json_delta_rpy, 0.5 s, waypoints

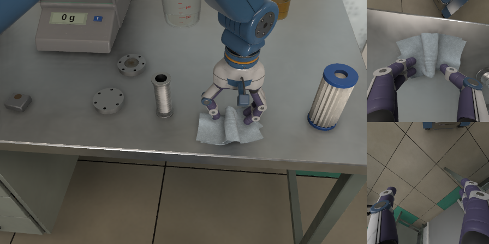R 659 -225 92, 0 0 -100, 0 100 0, 126, tips 0 -75 146, 12 74 147, -12 74 147. L 611 283 24, -2 2 -100, -74 67 3, 48, tips 0 33 146, 12 -31 146, -12 -32 147. Camera 252 -32 565, 38 52 -77, 78 -63 -4

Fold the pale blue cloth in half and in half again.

{"right": {"position": {"x": 0.3, "y": 0.0, "z": -0.2}, "rotation": {"roll": 0.0, "pitch": -0.1, "yaw": 0.0}}, "left": {"position": {"x": 0.3, "y": -0.3, "z": 35.3}, "thumb": {"thumb_x": 0.0, "thumb_y": -0.4, "thumb_z": 0.2}, "index": {"index_x": 0.0, "index_y": -0.1, "index_z": 0.1}, "middle": {"middle_x": 0.0, "middle_y": -0.5, "middle_z": 0.1}}}
